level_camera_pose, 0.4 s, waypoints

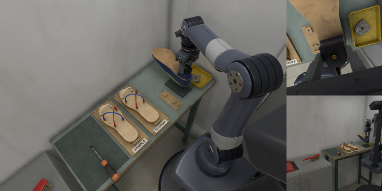R 151 703 618, 0 100 0, 72 0 69, 49. Base. Camera 884, -6 83 55, 100 7 0
R538676404500600500572500569049 B500500500

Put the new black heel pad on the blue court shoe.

R538676404500600500572500569059
